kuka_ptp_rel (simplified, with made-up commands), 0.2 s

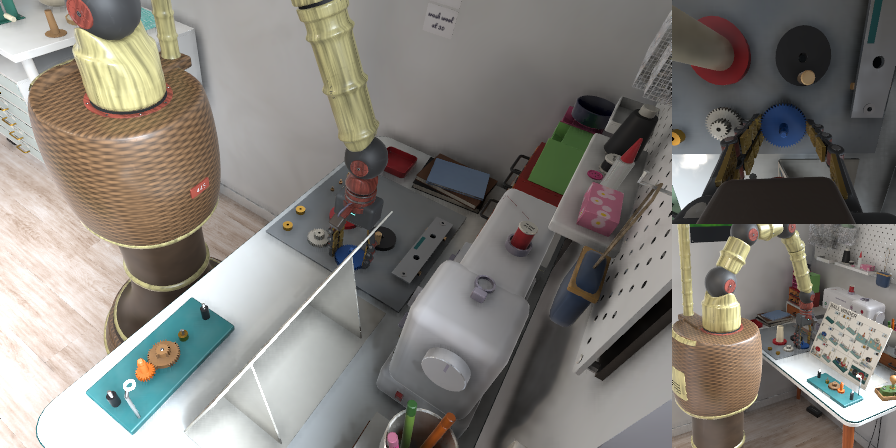R joints -7 33 42 81 1 23 -80, 585 69 780, 0 0 -100, 100 -6 0, 69. Torso joints 287. Base. Camera 821 -559 1542, -29 64 -71, 87 49 8

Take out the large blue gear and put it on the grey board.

PTP_REL {A1 -0.03, A2 -0.06, A3 0.00, A4 0.07, A5 -0.13, A6 0.00, A7 0.14}
GRIP(85.9)
